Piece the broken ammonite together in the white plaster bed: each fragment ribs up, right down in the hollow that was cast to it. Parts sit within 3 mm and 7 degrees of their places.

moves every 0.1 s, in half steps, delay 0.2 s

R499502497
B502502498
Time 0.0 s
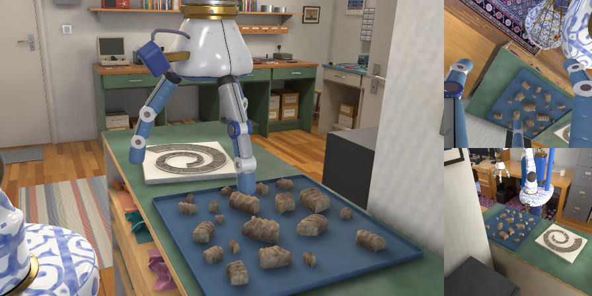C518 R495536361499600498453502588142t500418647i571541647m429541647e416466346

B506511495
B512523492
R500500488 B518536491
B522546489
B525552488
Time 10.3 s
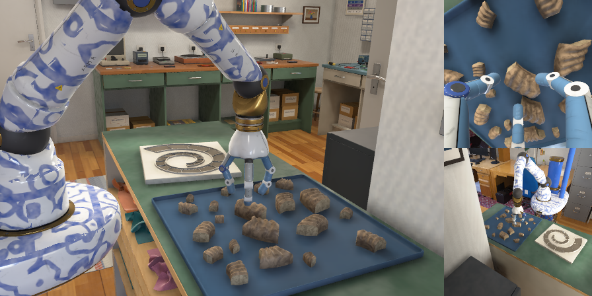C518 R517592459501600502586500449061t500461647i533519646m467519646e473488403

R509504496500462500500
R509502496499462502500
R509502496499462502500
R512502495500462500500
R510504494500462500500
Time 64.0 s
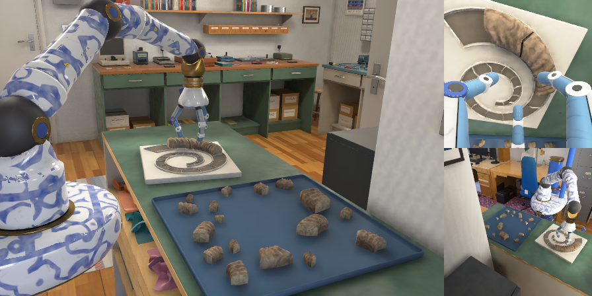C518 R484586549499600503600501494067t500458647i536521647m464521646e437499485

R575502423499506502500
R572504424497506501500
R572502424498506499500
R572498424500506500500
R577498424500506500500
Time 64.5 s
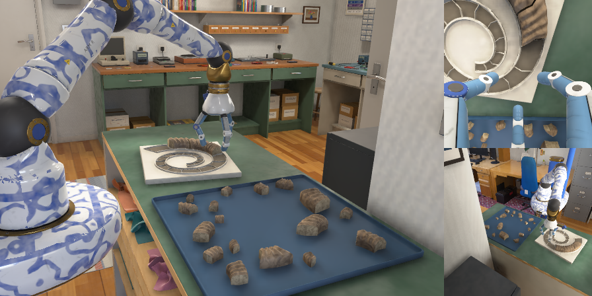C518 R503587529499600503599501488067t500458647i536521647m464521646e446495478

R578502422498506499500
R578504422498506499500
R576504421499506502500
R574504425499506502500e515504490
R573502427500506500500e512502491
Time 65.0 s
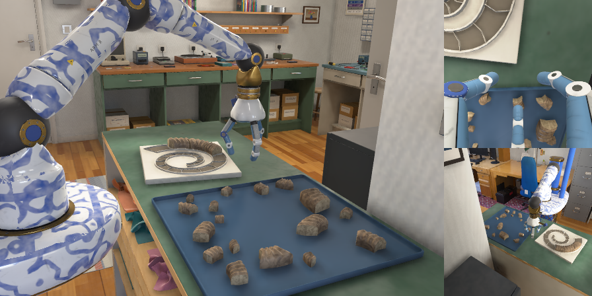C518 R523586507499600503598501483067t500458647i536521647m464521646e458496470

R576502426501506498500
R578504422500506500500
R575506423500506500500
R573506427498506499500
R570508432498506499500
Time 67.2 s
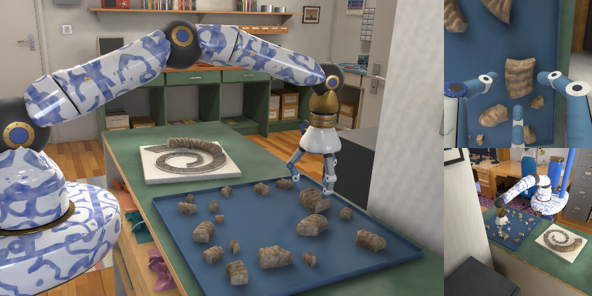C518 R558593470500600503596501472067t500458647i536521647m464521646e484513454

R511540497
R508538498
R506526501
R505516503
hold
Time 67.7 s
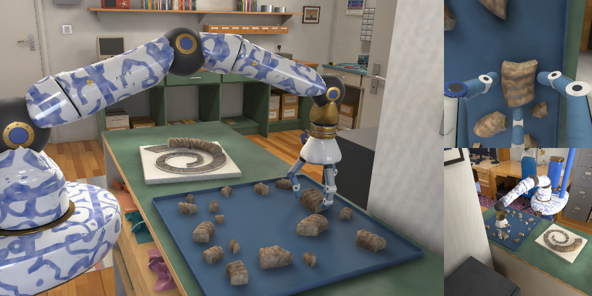C518 R559600470499600503596502471067t500458647i536521647m464521646e485517454

hold
hold
Rt500505500i496497500m504498500
hold
Rt500505500i495498500m504498500
Rt500505500i495498500m504498500
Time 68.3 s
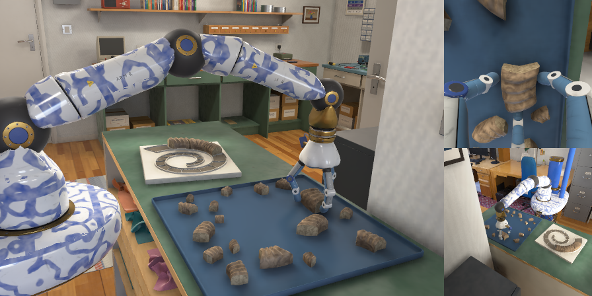C518 R559601470499600503596502471061t500462647i534519647m466520646e485517454

Rt500505500i500500499m504497500
Rt500499500i501500500m500499500
Rt500503499i494496498m504497499
Rt500507498i488493497m509495498
Rt500511497i485491496m512493496
Ri487492496
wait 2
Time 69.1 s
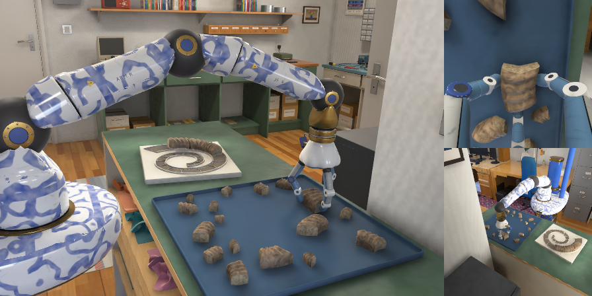C518 R559601470499600503596502471055t500465646i531519646m470518646e485517454

hold
R509498501i489491496
R508488502
R506478501
R503464502
R500452507500504500500
R486448520500508500500
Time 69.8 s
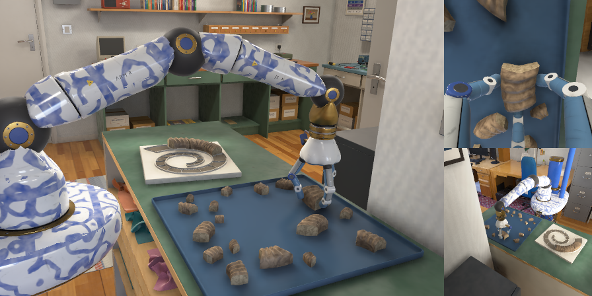C518 R559598470499600503596502471054t500465646i531518646m470518646e485515454

R467456532500512500500
R450474547500518500500e422432554
R437488561499522502500e415440562
R428498569499524502500
R424502571499526502500
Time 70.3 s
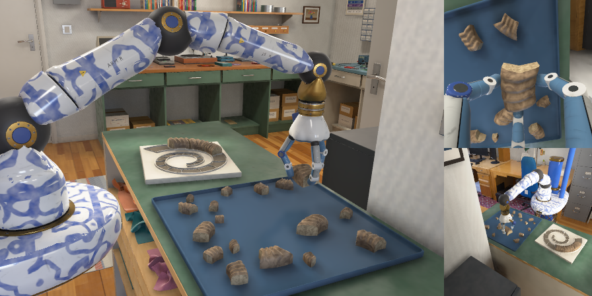C518 R549587478500600503592501460054t500465646i531518646m471517646e474503461

R418502573499528502500
R417504575499528502500i489490496
R416504573502526501500
R416504573502526501500
R418500573499528502500
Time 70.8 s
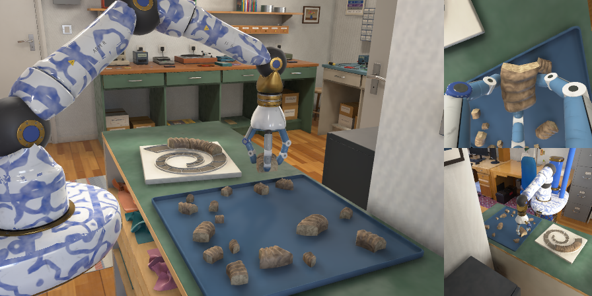C518 R529587496501600502581501441054t500465646i531518646m471517646e460496469

R424496574499528502500t500511497m509493497
R424494571499526502500e418494538
R420496569501526503500e417496535
R418500570502526501500
R416502569500526500500
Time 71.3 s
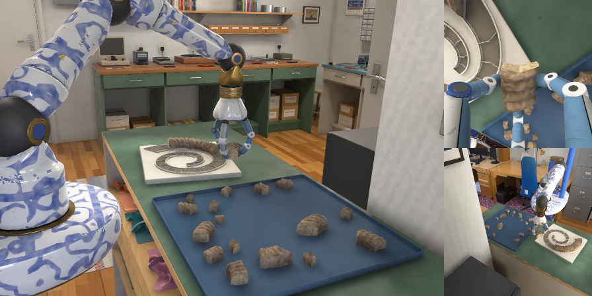C518 R506586516501600502563501422054t500465646i531518646m471517646e443492477

R416504569500526500500
R417504572501528503500
R418504570501528503500
R415504571500526500500t500510497i490490497m508493498
R419500571500526500500
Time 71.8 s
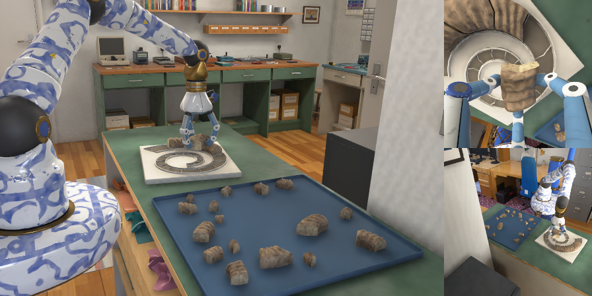C518 R479586537502600502538501408053t500465646i531518646m471517646e425494484

R422498570502526501500
R430498565502524501500
R437500556501522503500
R452500544501518503500
R467502529502512501500
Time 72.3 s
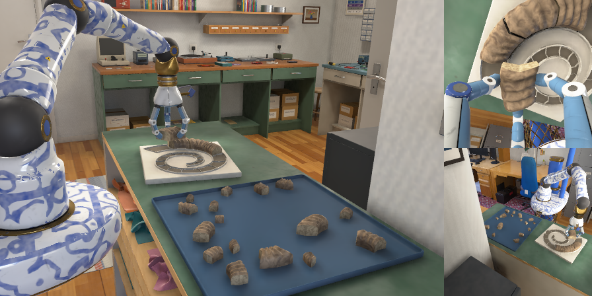C518 R459586554502600501517501401053t500464646i531517647m471516646e416499489

R481510517500508500500
R492520507500504500500e476536518
R499530502
R500538496
R503538495
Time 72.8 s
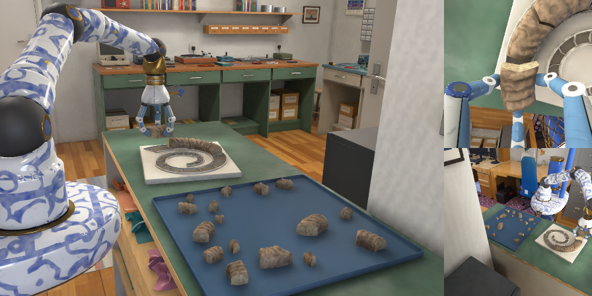C518 R450589562502600501506501400053t500464646i531517647m471516646e412505493

R504532493t500511497i490489496m507495498
R503518495
R502506497
hold
hold
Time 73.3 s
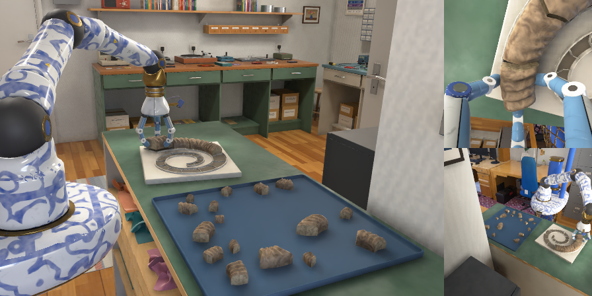C518 R450596561502600501506501400053t500464646i531517647m471517646e411507494

R504500498
hold
R502500497
R503498495
R503498495
Rm506494498
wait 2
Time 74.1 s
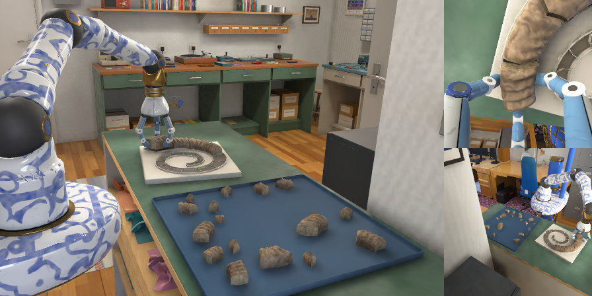C518 R449596561502600501506501400053t500464646i531517647m471516646e411506493

R504508498500506500500
R503512499500510500500
R503512499
R504510498t500508498i492492498m504496499
Rt500503499i497497499m501499499
Rt500499500i501500500m500501500
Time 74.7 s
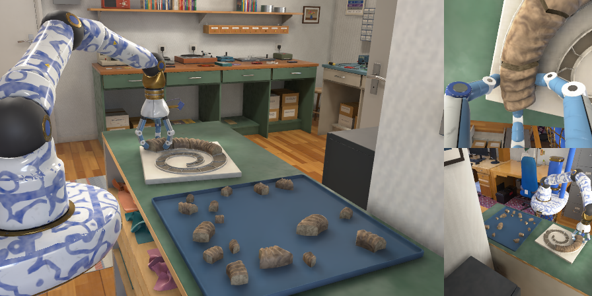C518 R449598561502600501502501400054t500464647i531517647m471516646e411508494

R504504498i501501500m499501500
Rt500499500i502501500m498501500
Rt500498500i502501500m497501500
Ri503501500m497501500
Rt500498500i502501500
Rt500499500i501501500m498501500
R507502500500504500500t500501500
R510502503500506500500t500501500m499501501
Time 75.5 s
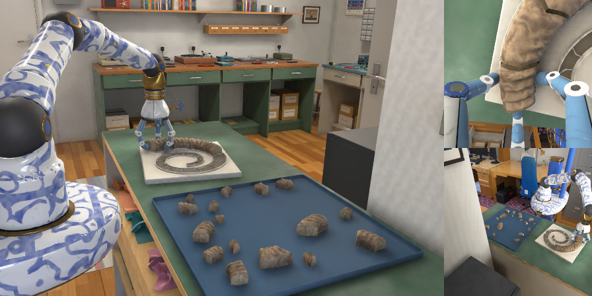C518 R450598561502600501502501400062t500460647i535519647m467518646e411508494

R511504504502508501500
R511504504502508501500m499501500
hold
hold
R503500499500498500500
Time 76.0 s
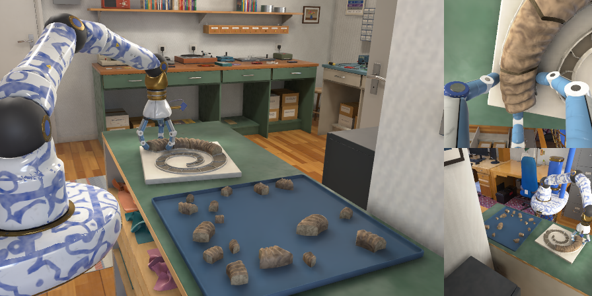C518 R451599562502600501496501400063t500461647i535519647m465520647e412509495

R499498497500496500500m501499500
R500490496
R501478494500498500500
R503472495
R505472496
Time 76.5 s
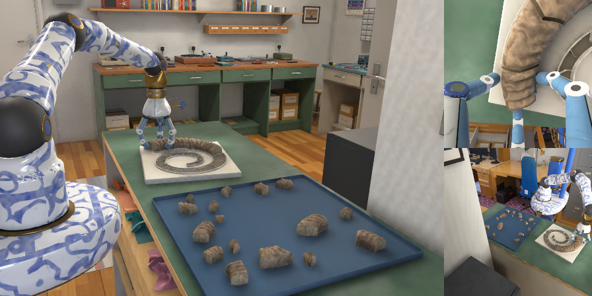C518 R451596562502600501498501400063t500461647i535519647m466520646e412508494

R504482498
hold
hold
hold
R504484493500496500500t500501500i499500500
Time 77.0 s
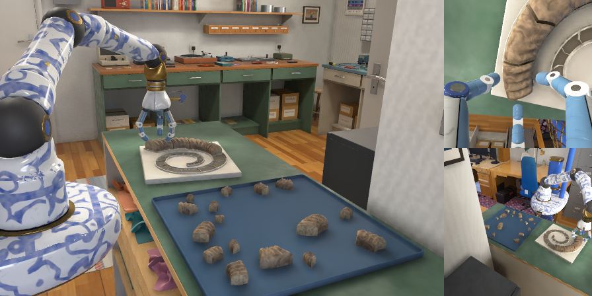C518 R451592562502600501499501400063t500461647i535519647m466520646e412506493

R507466488500490500500t500504499i495498499m505497499
R514474480500478500500t500502500i498499500m502499500
R520496474499468502500t500502500i498499500m502499500
R531502467499462502500t500505499i494496499m506497499
R539502460500462500500t500501500i498499500m501499500
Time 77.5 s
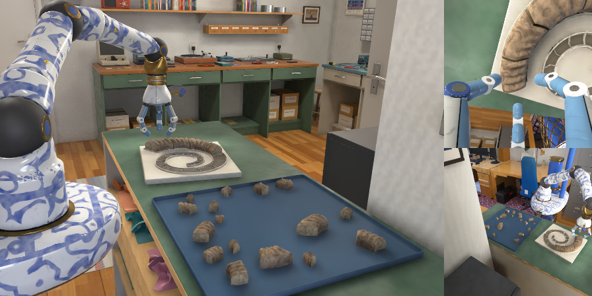C518 R452587559502600502511501401057t500463646i532518646m468518646e412502491

R542502455500462500500t500505499i494496499m506496499
R546502453500464500500t500498501i502501501m498501501
R544502452500464500500e499490495
R543502451500464500500
R543502451499462502500
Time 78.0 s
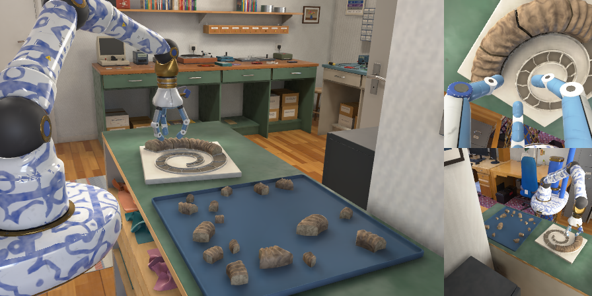C518 R462587549502600503545502411050t500466646i528516646m472516646e417496486

R545502450499462502500i501501500
R544502452500464500500
R542504452498464499500
R543502451498462499500
R543500451499462502500
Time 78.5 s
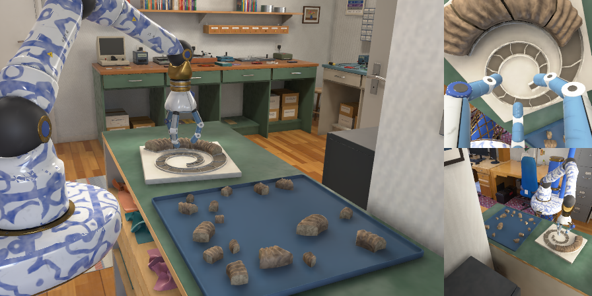C518 R473587536501600503573502432055t500464647i531518647m469518647e424490481

R543500451500462500500
R543502451500462500500
R543502451499464502500
R544502452499464502500
R545504450500464500500
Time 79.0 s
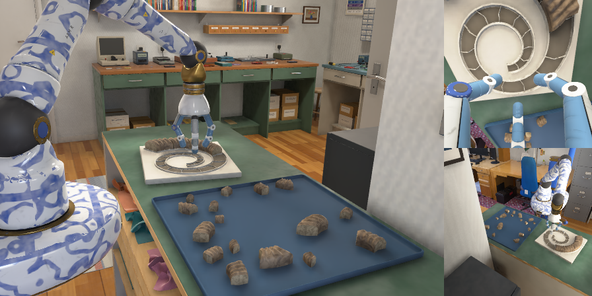C518 R485586522499600503594501465055t500464647i531518647m469518647e433484473

R544506452500462500500
R545504450500462500500
R545502450498464499500
R543502451498464499500
R543504451499462502500e501494491
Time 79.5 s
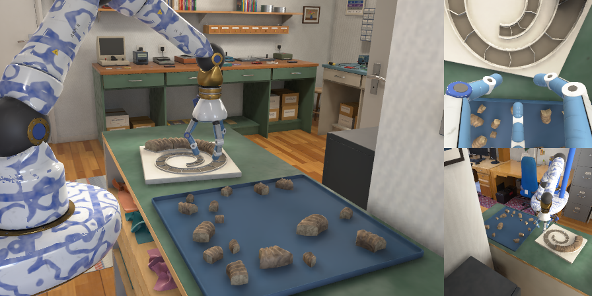C518 R496586509499600502600501500055t500464647i531518647m469518647e441482467

R543506453499462502500
R542506455500464500500
R543504453500464500500
R546504453500462500500
R546504453500462500500
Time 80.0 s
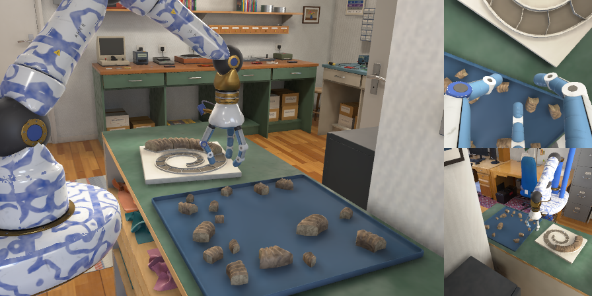C518 R505586498498600502595501531055t500464647i531518647m469518647e447482463

R545502454500464500500
R544502452500464500500
R543506451498462499500
R543506451498462499500
R543504451500464500500
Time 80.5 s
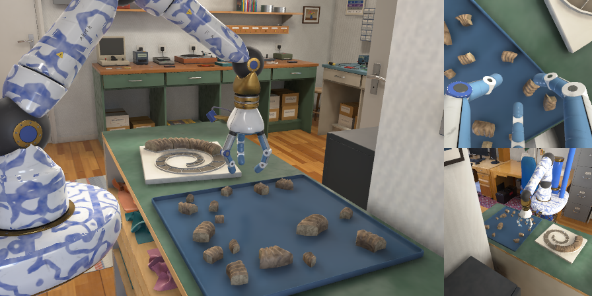C518 R517587483498600501575501566055t500464647i531518647m469518647e457483455

R544504449500464500500
R544502449500464500500
R547500451500462500500
R549502452500462500500
R546502453498464499500
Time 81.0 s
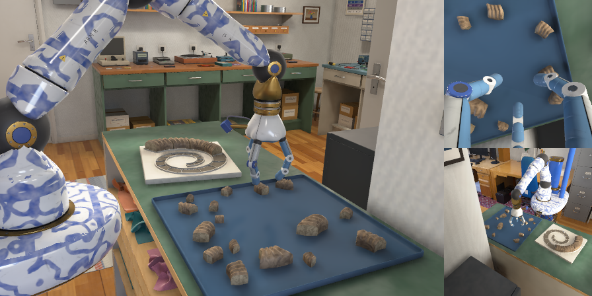C518 R528586470497600500548501588055t500464647i531518647m469518647e465485447

R542500452498464499500
R543502451500462500500
R548506449500462500500
R549506452500464500500
R546506453500464500500e500498493
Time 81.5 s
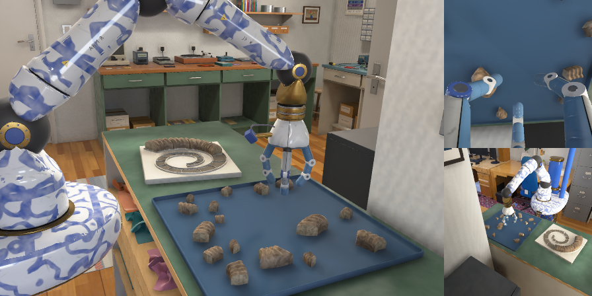C518 R537586458498600499517501598055t500464647i531518647m469518647e471488441

R541512457500462500500
R538522462498462499500
R532526470498464499500
R525528477500466500500
R517528487500474500500
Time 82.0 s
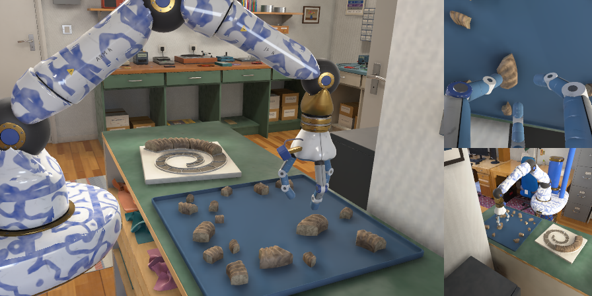C518 R548590445498600498479502598055t500464647i531518647m469518647e480496434

R512526491501484498500
R509516496501492498500
hold
hold
hold
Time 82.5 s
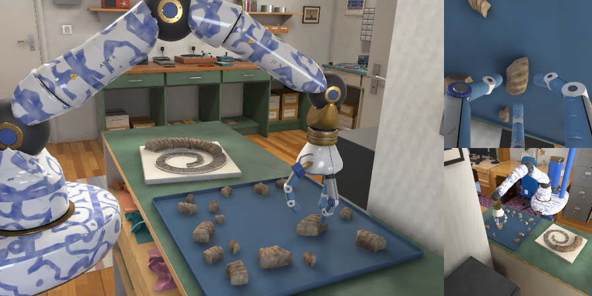C518 R550594443499600498465501594055t500464647i531518647m469518647e482498432

hold
hold
R506504501
R508506502
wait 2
R505502499
R505504499
R506514497
R506524497
R505530499
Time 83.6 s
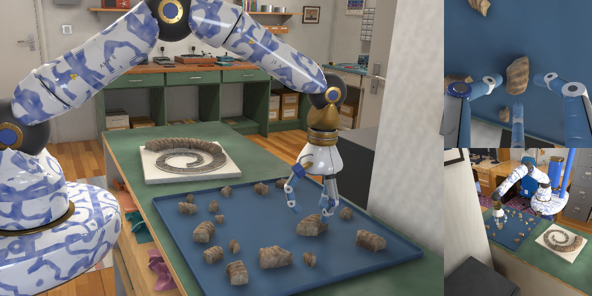C518 R550595443499600498465501594055t500464647i531518647m469518647e483498432

R505530499
R505522499
R507516500
hold
hold
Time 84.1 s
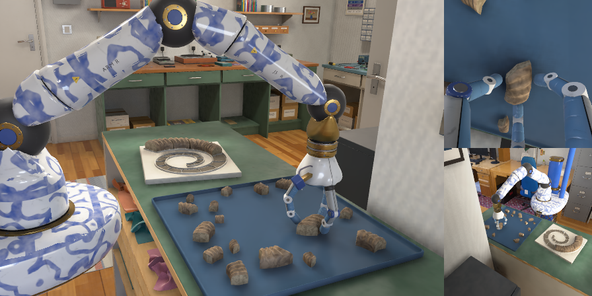C518 R550601443499600498465501594055t500464647i531518647m469518647e484501432

R504504500t500503500i497498500m503499500
Rt500505500i495497500m504498500
Rt500505500m504497500
Rt500505500i495497500m504497500
Rt500505500i499500500m504497500
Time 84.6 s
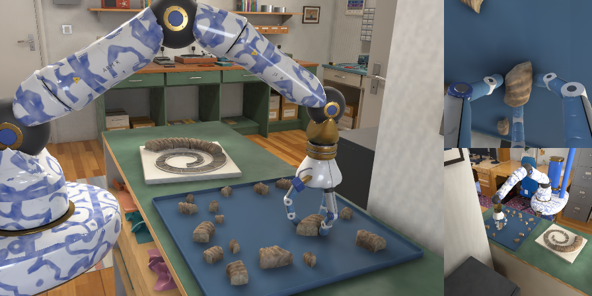C518 R550601443499600498465501594049t500468647i528516647m472516647e485501432

Rt500501499i498499499m501499499
Rt500504498i493496497m506497497
Rt500508497i488492495m510494496
Rt500510497i486491495m513493496
Rt500510497i488492496
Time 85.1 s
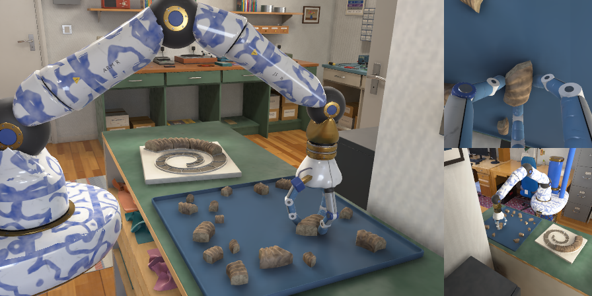C518 R550601443499600498465501594044t500470646i526516647m474515646e485501432

Rm510495497
Ri490491496m507496497
Rt500510497i491490496
Rm506497498
Ri491489496
hold
R507500500i491488495
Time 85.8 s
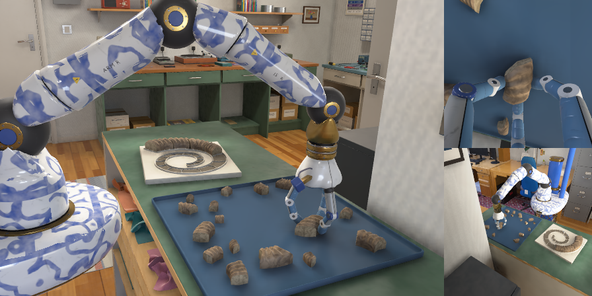C518 R550601443499600498465501594038t500472646i523516646m479512645e485501432

R505496499
R504490500
R503480502
R504466505499504502500i491488495m504497498
R502454508499510502500
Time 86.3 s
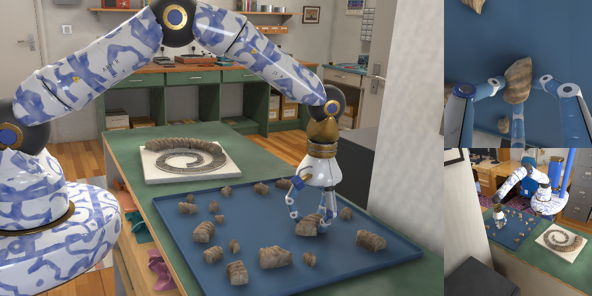C518 R550599443499600498465501594038t500471647i524515646m479512645e484500432

R498450520500520500500
R492454530500532500500
R484474539499536502500
R479492548499538502500i491488495m503498499
R477500556500538500500
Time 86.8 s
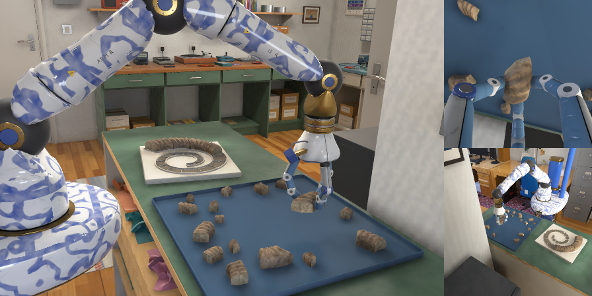C518 R547587448499600498483501599038t500471647i525514646m479512645e478494436

R475502559500538500500
R475504559501538503500
R473506563501538503500
R472506565500538500500m502498499
R472504565500536500500e448478553
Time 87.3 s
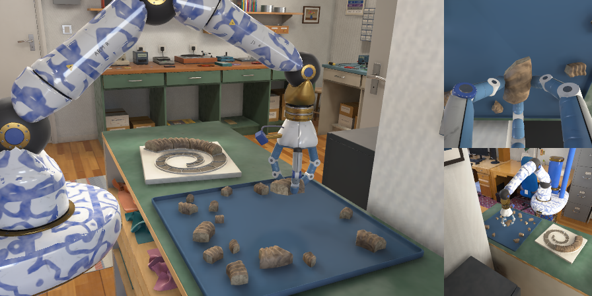C518 R539587464498600499520501598038t500471647i525514646m479512645e472491445

R471504566502536501500
R469504570501538503500
R471502566499538502500
R472502565500536500500m501498499
R471502562500536500500
